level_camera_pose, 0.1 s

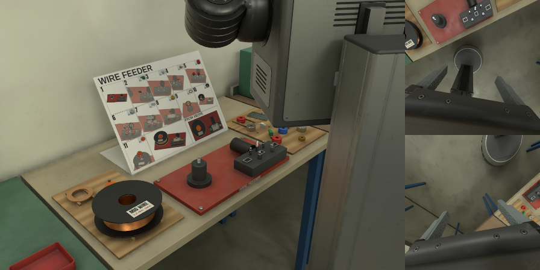R 745 266 1058, 0 100 0, -99 0 -13, 110. L 255 274 956, 0 100 0, 99 0 13, 110. Base. Camera 731, -1 46 89, 100 1 0
R686566514500600500401500487110 L564569489500600500599500513110 B500500500

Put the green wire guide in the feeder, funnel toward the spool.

R686567515500600500401500487110 B557500499
